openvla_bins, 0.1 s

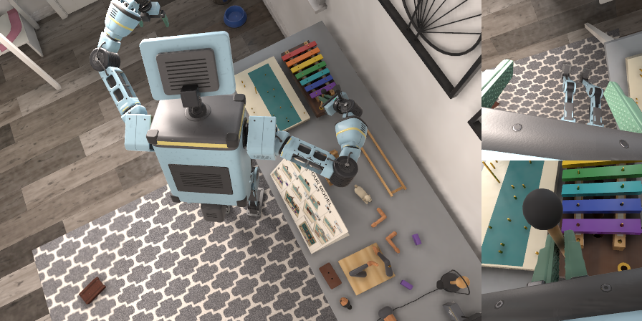R 380 -291 1909, -42 -38 83, 76 -64 10, 9. L -389 -613 1846, 13 29 95, 99 5 -15, 110. Base. Camera 1926, -12 -30 -95

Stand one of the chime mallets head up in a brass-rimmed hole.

128 128 130 128 128 128 0 128 128 128 128 128 128 255 128 128 128
